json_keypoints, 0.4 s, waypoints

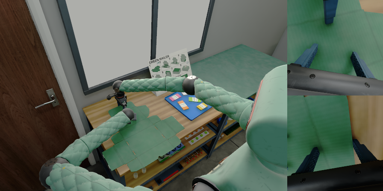R 967 -19 14, -4 0 -100, 100 0 -4, 80. L 839 -6 18, 50 -29 -82, -50 -87 0, 80. Base. Camera 50 389 1022, 62 -41 -66, -56 -83 0
{"right": {"points": [971.5, -19.2, 134.1, 916.6, -19.1, 16.1, 1017.0, -19.5, 12.2]}, "left": {"points": [778.9, 28.6, 116.5, 813.8, -49.0, 18.3, 863.5, 37.6, 18.3]}, "base": [0.0, 0.0, 0.000]}

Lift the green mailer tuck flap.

{"right": {"points": [970.8, -18.1, 158.2, 906.2, -17.8, 45.4, 1005.4, -18.0, 32.9]}, "left": {"points": [780.6, 27.5, 112.9, 815.5, -50.0, 14.5, 865.3, 36.7, 14.6]}, "base": [0.1, 0.1, 0.000]}
